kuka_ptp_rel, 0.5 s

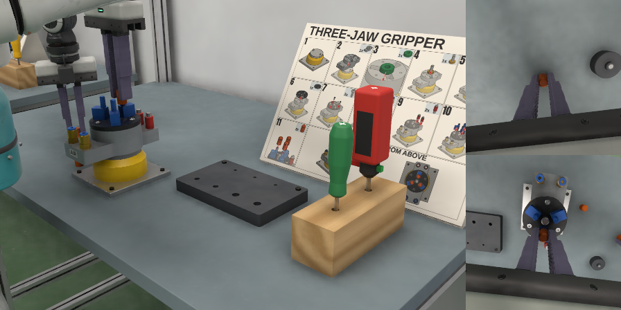R joints 98 -2 -86 93 99 -94 81, 348 87 167, -1 -1 -100, -24 97 0, 17. L joints 64 85 -80 131 77 -79 -60, 314 352 25, 2 1 -100, 96 -28 1, 17. Torso joints 385. Base. Camera 53 -853 414, 46 81 -37, 86 -50 -3

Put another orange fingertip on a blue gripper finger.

R: PTP_REL {A1 -0.40, A2 0.10, A3 -0.36, A4 0.20, A5 -0.41, A6 0.33, A7 0.02}
R: GRIP(0.4)
L: GRIP(0.3)
